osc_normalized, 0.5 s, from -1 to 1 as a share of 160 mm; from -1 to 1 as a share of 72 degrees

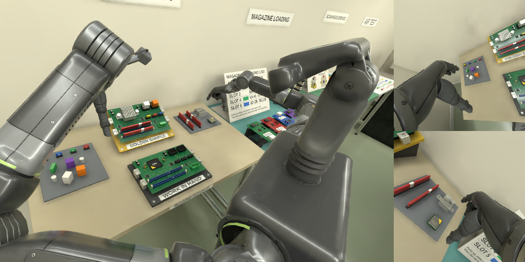R 477 -561 109, 7 -7 -100, 99 -8 7, 72, tips 15 -12 123, 15 105 124, 6 44 74, -10 40 66, -21 39 60. L 462 141 323, 0 0 -100, -100 0 0, 96, tips 15 12 123, 21 -106 124, 4 -106 125, -13 -107 122, -28 -104 102. Camera 53 357 638, 39 -71 -59, -80 -58 16

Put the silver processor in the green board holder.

[-0.063, 0.017, -0.016, 0.044, 0.046, -0.021, -0.50, 0.000, 0.000, 0.000, 0.000, 0.000, 0.000, 0.000, 0.000, 0.000, 0.000, 0.000, 0.000, 0.000, 0.000, 0.000, 0.000, 0.000, 0.000, 0.000, 0.000, 0.000, -1.00, 0.000, 0.000, 0.000, 0.000, 0.000, 0.000, 0.000, 0.000, 0.000, 0.000, 0.000, 0.000, 0.000, 0.000, 0.000]
